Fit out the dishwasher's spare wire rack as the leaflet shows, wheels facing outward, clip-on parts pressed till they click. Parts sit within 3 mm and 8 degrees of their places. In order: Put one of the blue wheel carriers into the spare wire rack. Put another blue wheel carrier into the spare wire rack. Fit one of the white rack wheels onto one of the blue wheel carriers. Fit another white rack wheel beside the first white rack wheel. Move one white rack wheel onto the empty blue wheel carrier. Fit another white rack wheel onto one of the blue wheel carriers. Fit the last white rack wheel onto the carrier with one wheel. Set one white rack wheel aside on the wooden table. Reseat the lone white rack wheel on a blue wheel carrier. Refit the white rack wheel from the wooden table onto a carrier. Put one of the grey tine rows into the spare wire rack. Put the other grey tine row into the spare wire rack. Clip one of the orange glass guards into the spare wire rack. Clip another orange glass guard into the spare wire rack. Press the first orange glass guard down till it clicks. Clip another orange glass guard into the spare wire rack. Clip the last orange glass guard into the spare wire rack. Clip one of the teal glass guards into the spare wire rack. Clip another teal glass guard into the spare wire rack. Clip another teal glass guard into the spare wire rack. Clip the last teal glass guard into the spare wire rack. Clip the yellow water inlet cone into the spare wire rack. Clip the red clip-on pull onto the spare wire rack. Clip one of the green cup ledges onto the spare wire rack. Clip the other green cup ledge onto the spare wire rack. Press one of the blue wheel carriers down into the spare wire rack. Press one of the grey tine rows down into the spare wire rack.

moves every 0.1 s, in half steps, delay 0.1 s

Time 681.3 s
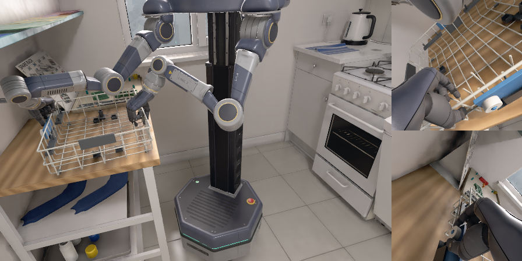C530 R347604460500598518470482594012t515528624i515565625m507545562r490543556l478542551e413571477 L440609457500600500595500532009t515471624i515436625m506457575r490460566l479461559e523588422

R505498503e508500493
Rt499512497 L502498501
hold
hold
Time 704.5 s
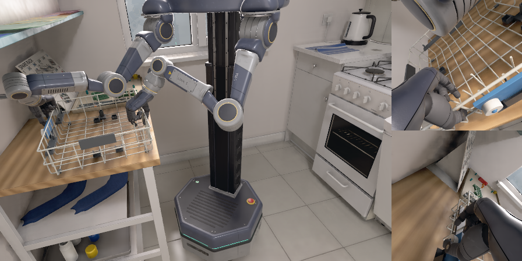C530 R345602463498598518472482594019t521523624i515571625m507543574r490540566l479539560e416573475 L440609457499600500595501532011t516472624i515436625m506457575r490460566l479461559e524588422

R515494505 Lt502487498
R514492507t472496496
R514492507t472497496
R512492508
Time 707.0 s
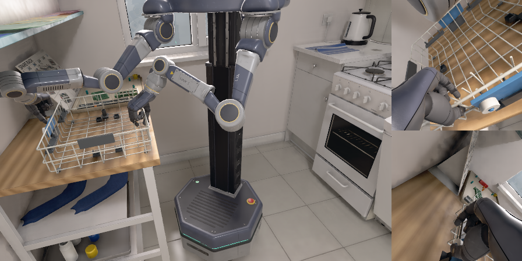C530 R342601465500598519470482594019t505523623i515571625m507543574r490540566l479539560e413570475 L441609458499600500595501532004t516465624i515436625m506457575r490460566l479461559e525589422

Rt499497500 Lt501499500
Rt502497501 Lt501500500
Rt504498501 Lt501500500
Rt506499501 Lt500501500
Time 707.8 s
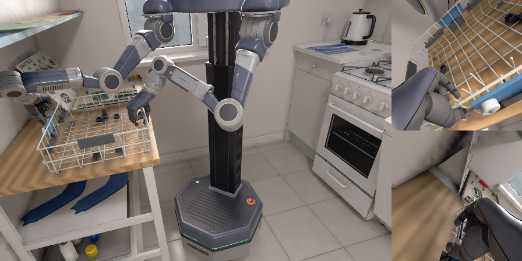C530 R342601465500598518470482594020t514522624i515571625m507543574r490540566l479539560e413570475 L441609458500600500595500532008t516469624i515436625m506457575r490460566l479461559e524588422

R512506493501500498500
R513508491
R512508493 Lt500501500
R516506499
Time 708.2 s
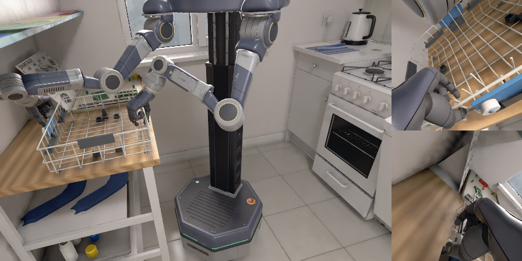C530 R343603463501598519470482594021t515521624i515572625m507543574r490540566l479539560e413570474 L441609458500600500595500532009t516470624i515436625m506457575r490460566l479461559e524588422

R518500504
R519498507 Lt499500501
R517498506500498500500
hold
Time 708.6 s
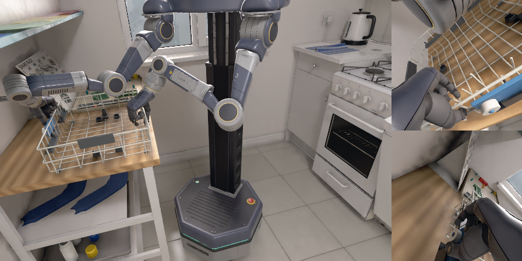C530 R347604463501598519470483594021t515521624i515572625m507543574r490540566l479539560e416573475 L441609458500600500595500532010t515471625i515436625m506457575r490460566l479461559e524588422

hold
hold
Rt500505500i500495500 Lt500499499
R504498502i500494500
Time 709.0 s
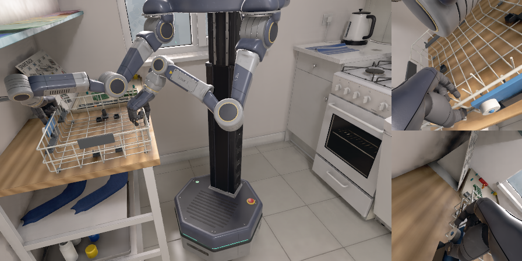C530 R347604464501598519469482593021t515521624i515572625m507543574r490540566l479539560e416574476 L441609458500600500595500532010t515472625i515436625m506457575r490460566l479461559e524588422

Rt500505499m500500499r500500499l500500499
Rt500510498i501491498m500500497r500500497l501500497
Rt501513497i502488497m500500497 Lt500499500
Rt500510498i501491498m500500497r500500497l501501497
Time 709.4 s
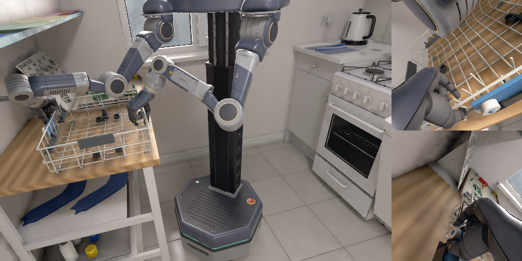C530 R347604464501598519469482593012t515527624i515566625m507543572r490540564l479539558e416574476 L441609458500600500595500532010t515471624i515436625m506457575r490460566l479461559e524588422

Rt501510498m500500497r500500497l501500497
Rm500500497r500500497l500500498
Rt501511497i501490497m500500497r500500497l500500498
Rm500500497r500500497l500500498
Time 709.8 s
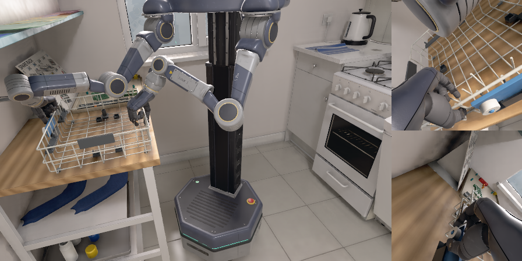C530 R347604464501598519469482593011t515528624i515565625m507543568r490540561l479539555e416574476 L441609458500600500595500532009t515470624i515436625m506457575r490460566l479461559e524588422

Rt501512497m500500497l500501498
Rm500500497r500501498l500501498
Rm500501498
Ri502489497m500501498r499501499l500501499
hold
Rm500501499r500501499l500501499
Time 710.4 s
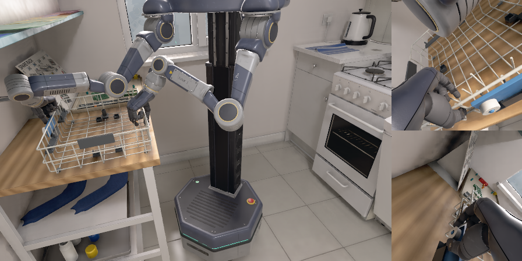C530 R347604464501598519469482593011t515528624i515565625m507544564r490541557l479541552e416574476 L441609458500600500595500532009t515470624i515436625m506457575r490460566l479461559e524588422

hold
hold
R499498502r499501499 Lt501500500
R497498501
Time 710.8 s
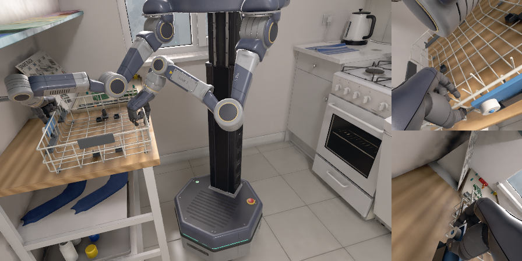C530 R347604464501598519469482593012t515528624i515565625m507545563r490542556l478542551e416574476 L441609458500600500595500532009t515470624i515436625m506457575r490460566l479461559e524588422

hold
R500498500
R498498499
R497498501
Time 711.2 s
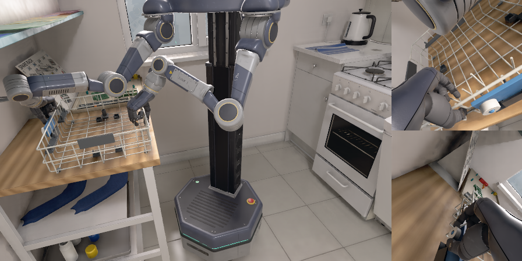C530 R346604463501598519469482593012t515528624i515565625m507545563r490543556l478542551e416574475 L441609458500600500595500532010t516471624i515436625m506457575r490460566l479461559e524588422

R499498502 Lt499500500
hold
hold
R500496500
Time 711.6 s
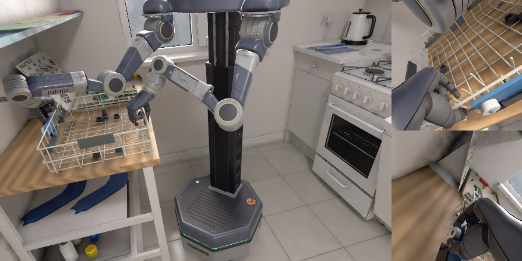C530 R346604463501598519469482593012t515528624i515565625m507545563r490543556l478542551e415573475 L441609458500600500595500532010t515471624i515436625m506457575r490460566l479461559e524588422

R496496498
R493498497
R490498497
R488498497
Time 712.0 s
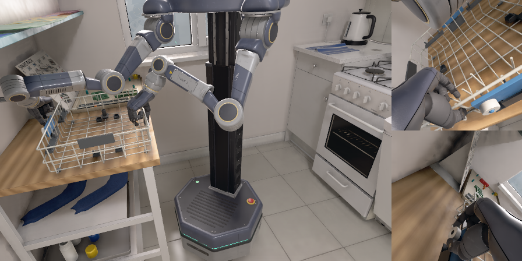C530 R344604463501598519469482593012t515528624i515565625m507545563r490543556l478542551e414571475 L441609458500600500595500532010t515471624i515436625m506457575r490460566l479461559e524588422

R488496497498498499500
R488494497499486497500
R489492499497472496500
R488490501497466496500
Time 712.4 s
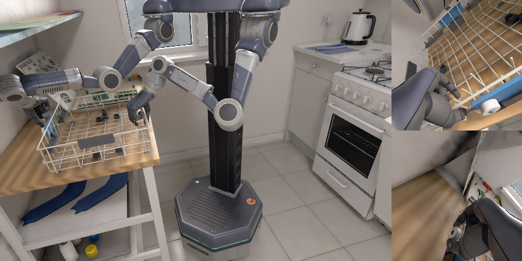C530 R341604462501598518462483591012t515528624i515565625m507545563r490543556l478542551e413568474 L441609458500600500595500532010t515471624i515436625m506457575r490460566l479461559e524588422

R486492502497466496500
R484492501498466495500
R482492500498466495500
R480492499497466496500 Lt500499499
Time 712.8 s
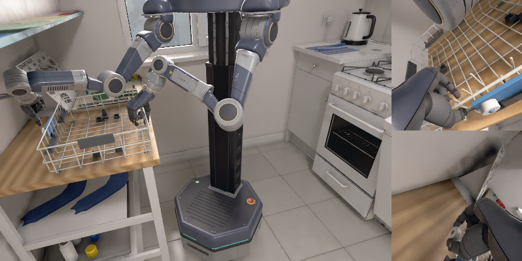C530 R337602462501599517439487578012t515528624i515565625m507545563r490543556l478542551e414574478 L441609458500600500595500532010t515471624i515436625m506457575r490460566l479461559e524588422

R480494499497466496500
R480496499497466496500
R480496499495468496500
R482498500495468496500 Lt500501501
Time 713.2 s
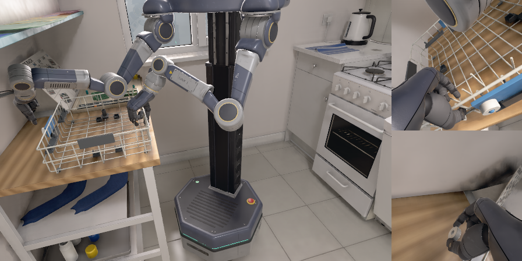C530 R332602461500599515421491561012t515528624i515565625m507545563r490543556l478542551e414577481 L441609458500600500595500532009t515470624i515436625m506457575r490460566l479461559e524588422

R482496500497466496500
R483496498497466496500
R485496499497466496500
R484498501497466496500 Lt500499500
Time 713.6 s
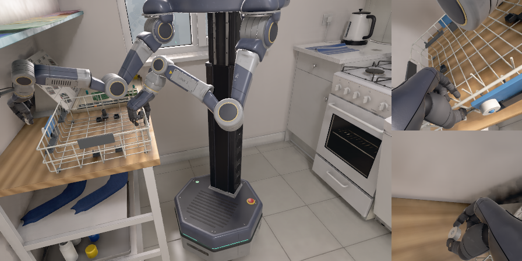C530 R327601461500599513408495539012t515528624i515565625m507545563r490543556l478542551e414579484 L441609458500600500595500532010t515471625i515436625m506457575r490460566l479461559e524588422

R485500499495466496500
R487500500495466496500
R491502500497466496500
R493502501497466496500
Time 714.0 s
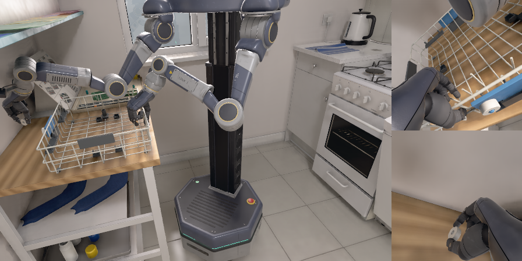C530 R324602461501599511401499514012t515528624i515565625m507545563r490543556l478542551e413580487 L441609458500600500595500532010t515471625i515436625m506457575r490460566l479461559e524588422

R493504501495466496500
R494504499495468496500
R496504500497468496500
R497504501497466496500
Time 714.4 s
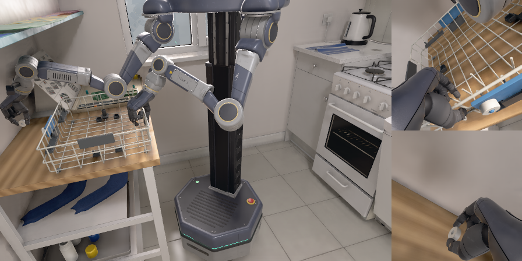C530 R322603460502600509401503489012t515528624i515565625m507545563r490543556l478542551e412581490 L441609458500600500595500532010t515471625i515436625m506457575r490460566l479461559e524588422

R499508502498468495500 Lt501499499
R504522502499480497500
R504536502
R504544502
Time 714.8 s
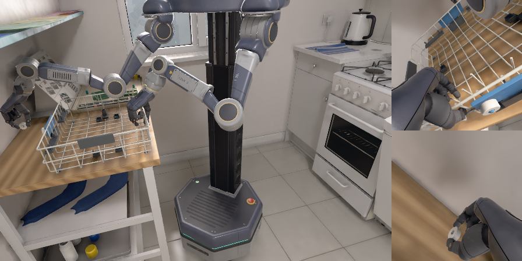C530 R321607461503600508405505470012t515528624i515565625m507545563r490543556l478542551e411581493 L441609458500600500595500532009t516470624i515436625m506457575r490460566l479461559e524588422

R503542499
R504540500 Lt499501501
R504536500
R504530500
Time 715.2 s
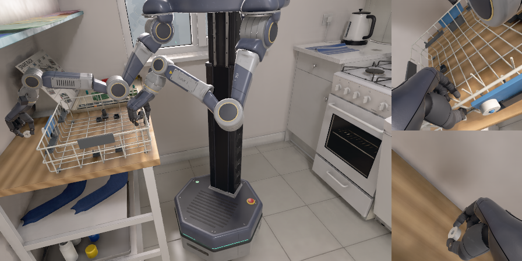C530 R321617460503600508405505470012t515528624i515565625m507545563r490543556l478542551e414584494 L441609458500600500595500532010t515471624i515436625m506457575r490460566l479461559e524588422

R502522501t502513497i501490498
R502514501 Lt500499500
R502510501
Rt501511497i502488496
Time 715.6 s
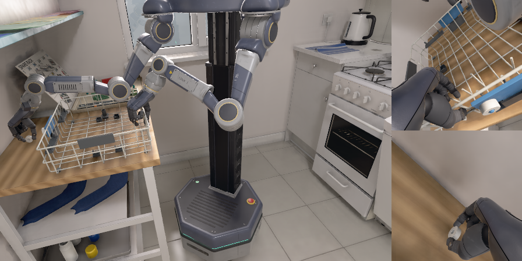C530 R321622460503600508405505470011t516529624i515566626m507545563r490543556l478542551e415586494 L441609458500600500595500532010t515471625i515436625m506457575r490460566l479461559e524588422

hold
hold
Lt500499499
hold
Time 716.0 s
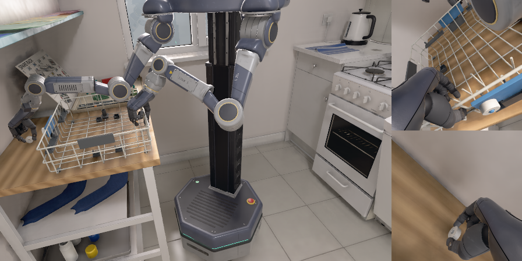C530 R321622460503600508405505470011t516529624i515566625m507545563r490543556l478542551e415586494 L441609458500600500595500532009t515470624i515436625m506457575r490460566l479461559e524588422

hold
R502498501
R502500501
R502502501
R504502502
hold
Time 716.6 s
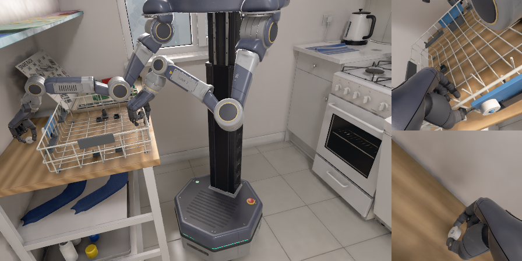C530 R321623460503600508405505470011t516529624i515566625m507545563r490543556l478542551e415586495 L441609458500600500595500532009t515470624i515436625m506457575r490460566l479461559e524588422

R503500499
hold
hold
hold
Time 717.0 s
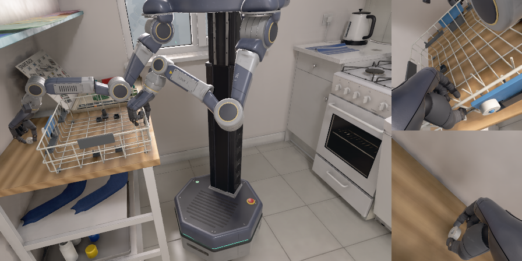C530 R321623460503600508405505470011t516529624i515566625m507545563r490543556l478542551e415586495 L441609458500600500595500532009t515470624i515436625m506457575r490460566l479461559e524588422

Rt499510497i501491498
Rt499509498
Rt500505499i501496499
Rt501500500i500499500
Rt501499500i500501500
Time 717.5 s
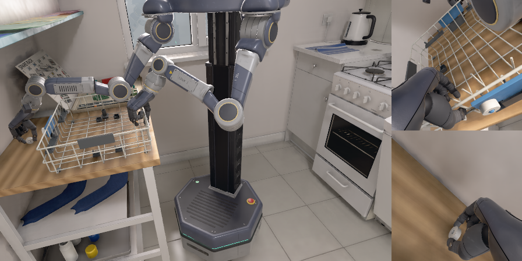C530 R321623460503600508405505470012t515528624i515566625m507545563r490543556l478542551e415586495 L441609458500600500595500532009t515470624i515436625m506457575r490460566l479461559e524588422

Rt501498500i500502500
Rt500498500i500502500
Ri500502500
Rt500498500i500501500m500499502r500499502l500499501
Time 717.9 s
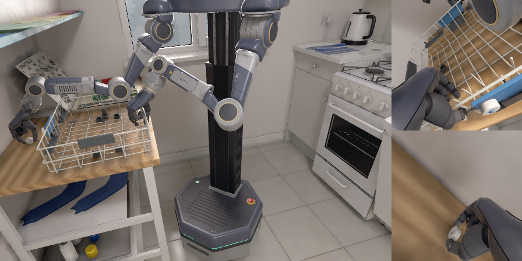C530 R321623460503600508405505470015t516526624i515568625m507545563r490543556l478542551e415586495 L441609458500600500595500532009t515470624i515436625m506457575r490460566l479461559e524588422

Rt500498500i500501500m500499506r500499504l500499504
Rt499495500i500503500l500499503
Rm499500506r500499506l501499505
Ri500503500m499500506l500500503
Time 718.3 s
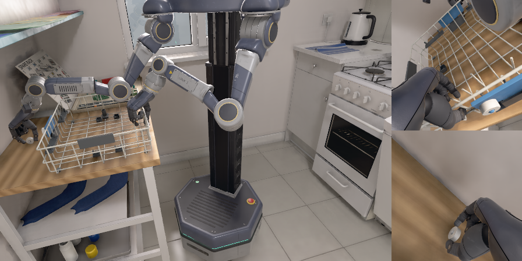C530 R321623460503600508405505470018t516524624i515570625m507544568r490541559l478541554e415586495 L441609458500600500595500532009t515470624i515436625m506457575r490460566l479461559e524588422

Rr500499505l500500503
R502496501r500500502
R502492501r500500502l500500502
R502488501m500500501
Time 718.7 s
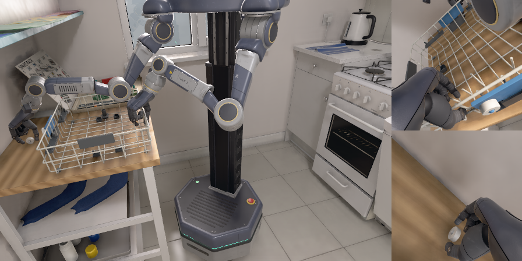C530 R321623460503600508405505470023t515521624i515574625m506544573r490540565l478540557e415586495 L441609458500600500595500532009t515470624i515436625m506457575r490460566l479461559e524588422

R502480501l501499502
R504474502
R504470502
R502470501
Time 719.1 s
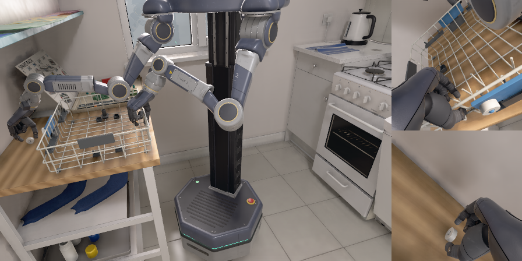C530 R321620460503600508405505470023t515520624i515574625m506543574r490540566l479539560e414585494 L441609458500600500595500532009t515470624i515436625m506457575r490460566l479461559e524588422

R503472499
R503480499
R504490502
hold
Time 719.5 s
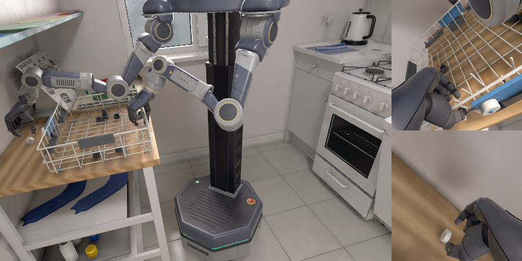C530 R321615460503600508405505470023t515520624i515574625m506543574r490540566l479539560e413584494 L441609458500600500595500532009t515470624i515436625m506457575r490460566l479461559e524588422

hold
hold
R505484498496488498500
R508470497494476499500
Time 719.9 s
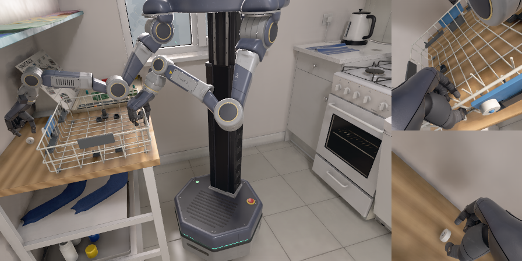C530 R322614460503600508405505469023t515520624i515574625m506543574r490540566l479539560e413584494 L441609458500600500595500532009t515470624i515436625m506457575r490460566l479461559e524588422

R510466498494472499500
R512472497494470499500 Lt500500501
R512474494494468499500
R512478494494466499500
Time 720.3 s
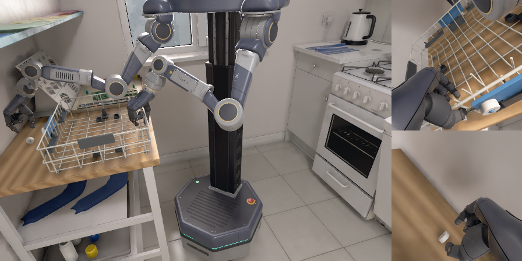C530 R323608459502600504414504449023t515520624i515574625m506543574r490540566l479539560e412583495 L441609458500600500595500532010t515471624i515436625m506457575r490460566l479461559e524588422

R514478494494466499500
R516480494494466499500
R516480494494466499500
R517480493492466498500
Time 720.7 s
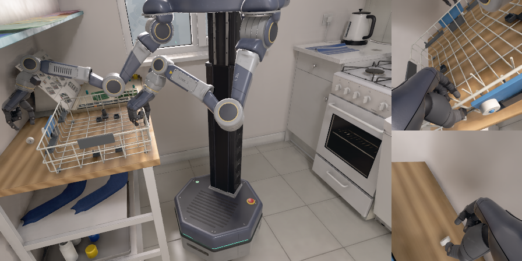C530 R326604458502600500430502428023t515520624i515574625m506543574r490540566l479539560e410582496 L441609458500600500595500532010t515471625i515436625m506457575r490460566l479461559e524588422

R517482493492466498500 Lt500499499
R517484493492466498500
R519486493494466499500
R520490492494468499500
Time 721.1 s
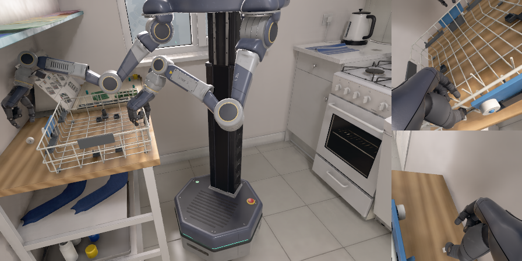C530 R329600456504600495451498413023t515520624i515574625m506543574r490540566l479539560e407579497 L441609458500600500595500532009t515470624i515436625m506457575r490460566l479461559e524588422

R520490492494468499500
R520492490494468499500
R520492490494470499500
R520492490494472499500
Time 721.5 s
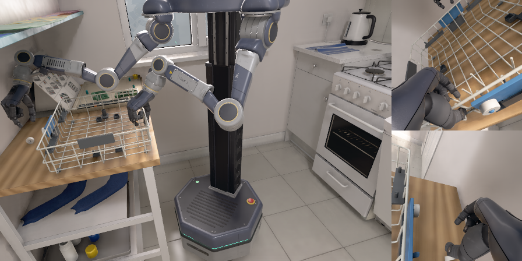C530 R333599453506600492474494404023t515520624i515574625m506543574r490540566l479539560e404575498 L441609458500600500595500532009t515470624i515436625m506457575r490460566l479461559e524588422

R520494490494472499500 Lt500501500
R522498491494472499500
R522500491494474499500
R523500489496476500500
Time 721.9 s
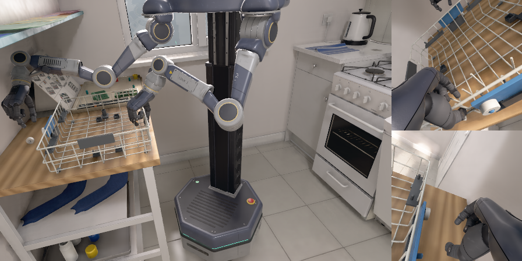C530 R337599451508599489494489401023t515520624i515574625m506543574r490540566l479539560e402572498 L441609458500600500595500532010t515471624i515436625m506457575r490460566l479461559e524588422

R523500489496478500500
R523504489496478500500
R524506487496480498500
R524508487496480498500
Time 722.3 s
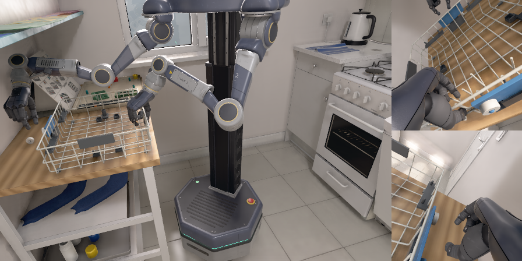C530 R341599448510599487512486402023t515520624i515574625m506543574r490540566l479539560e401571497 L441609458500600500595500532010t515471624i515436625m506457575r490460566l479461559e524588422

R523508489496482500500
R523508489497484501500
R526514488498486499500
R526518488498488499500
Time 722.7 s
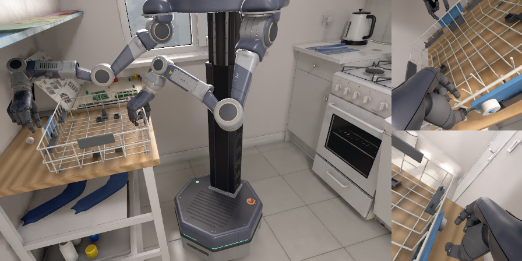C530 R346602445512598486524484404023t515520624i515574625m506543574r490540566l479539560e401570496 L441609458500600500595500532010t515471624i515436625m506457575r490460566l479461559e524588422

R517512493
hold
hold
R508498502
R512498503
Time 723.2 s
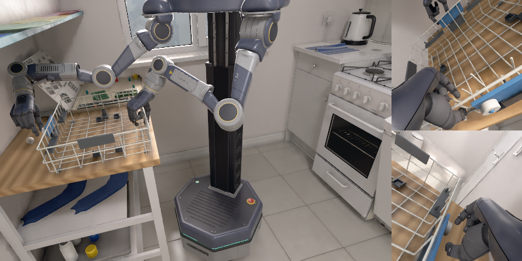C530 R348604444513598486528483406023t515520624i515574625m506543574r490540566l479539560e402571495 L441609458500600500595500532010t515471624i515436625m506457575r490460566l479461559e524588422

R514498502
R514496502
R513498502
R510498503
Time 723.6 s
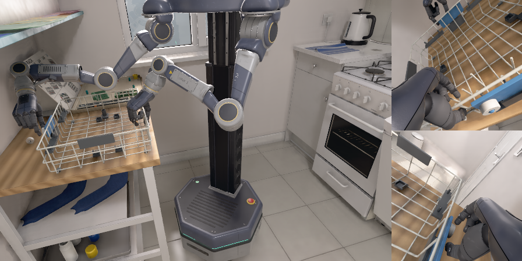C530 R351604444513598486528483405023t515520624i515574625m506543574r490540566l479539560e404574495 L441609458500600500595500532010t515471624i515436625m506457575r490460566l479461559e524588422

R508498502
R506498501
hold
hold
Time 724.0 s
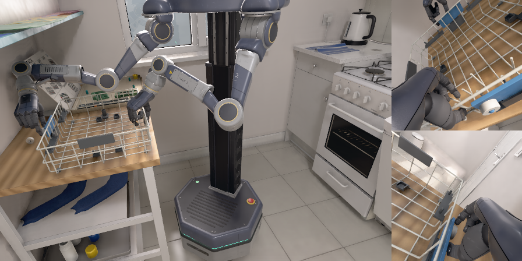C530 R352604444513598486528483405023t515520624i515574625m506543574r490540566l479539560e405575495 L441609458500600500595500532010t515471624i515436625m506457575r490460566l479461559e524588422

hold
R504498500
R506498501t500504500i500496500
Rt500511500i500488500
R504498502t500511500
Rt500503499i500497499l500500499
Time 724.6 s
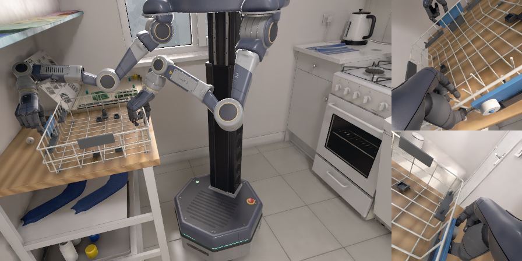C530 R352604444514598486528483405013t515527624i515567626m506543574r490540566l479539560e405576495 L441609458500600500595500532010t515471624i515436625m506457575r490460566l479461559e524588422

Rt501506498i501494498m500500498r500500498l500500498
Rt501511497i502489497m500500497r500500497l500500497
Ri502489497m500500497l501500497
Rt501512497i502489497m500500497r500500497
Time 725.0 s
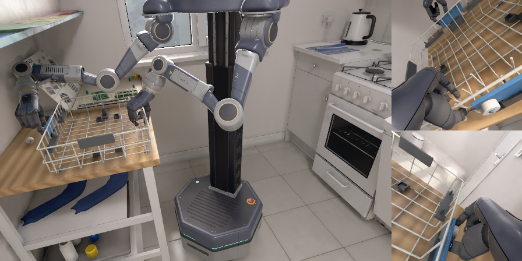C530 R352604444514598486528483405011t515528624i515566625m506544572r490540564l479539557e405576495 L441609458500600500595500532010t515471624i515436625m506457575r490460566l479461559e524588422

Rt501512497i501489497m500500497r500500497l501501498
Rm500500497l500500498
Rm500500497r500500497l500500498
hold
